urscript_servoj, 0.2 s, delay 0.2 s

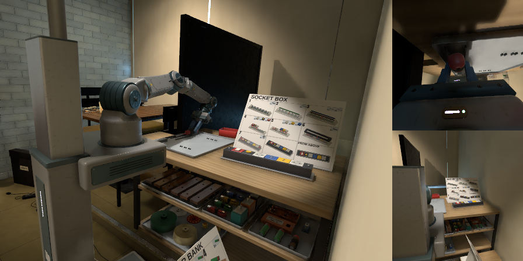R joints -22 77 -33 43 31 112 -5, 593 126 34, -71 -4 -70, 5 -100 0, 33. Torso joints 575. Base. Camera -367 -729 323, 74 64 -22, 66 -75 5
servoj([-0.3837, 1.3429, -0.5717, 0.7506, 0.5452, 1.9606, -0.0823])
rq_move(179)
set_torso([0.575])
set_base([0.000, 0.000, 0.0000])

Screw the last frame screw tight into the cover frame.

servoj([-0.3800, 1.3574, -0.5673, 0.7399, 0.5469, 1.9555, -0.0791])
rq_move(255)
set_base([0.000, 0.000, 0.0001])
